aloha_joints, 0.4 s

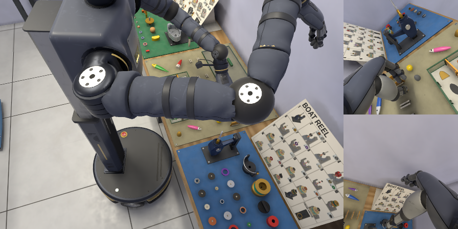R joints 101 16 -73 85 -115 97 -115, 592 -8 1305, 0 0 -100, 100 0 0, 96, tips 15 -12 123, 21 106 124, 4 106 125, -13 107 122, -28 104 102. L joints 34 38 -60 95 67 -49 -33, 468 95 856, 1 -2 -100, -31 95 -2, 12, tips 15 -33 124, 24 -60 125, 6 -60 125, -10 -40 66, -22 -39 59. Torso joints 818. Base. Camera 225 -563 1764, 2 53 -85, 100 1 3
[0.587, 0.669, -1.049, 1.650, 1.177, -0.858, -0.577, 0.12, 0.015, -0.033, 0.124, 0.024, -0.060, 0.125, 0.006, -0.060, 0.125, -0.010, -0.040, 0.066, -0.022, -0.039, 0.059, 1.770, 0.271, -1.276, 1.492, -2.016, 1.689, -2.013, 1.00, 0.015, -0.012, 0.123, 0.021, 0.106, 0.124, 0.004, 0.106, 0.125, -0.013, 0.107, 0.122, -0.028, 0.104, 0.102, 0.818, 0.000, 0.000, 0.000]

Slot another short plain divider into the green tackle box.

[0.744, 0.362, -1.071, 1.290, 1.170, -0.905, -0.622, 0.12, 0.015, -0.033, 0.124, 0.024, -0.060, 0.125, 0.006, -0.060, 0.125, -0.010, -0.040, 0.066, -0.022, -0.039, 0.059, 1.770, 0.271, -1.276, 1.493, -2.015, 1.690, -2.012, 1.00, 0.015, -0.012, 0.123, 0.021, 0.106, 0.124, 0.004, 0.106, 0.125, -0.013, 0.107, 0.122, -0.028, 0.104, 0.102, 0.818, 0.000, 0.000, 0.000]
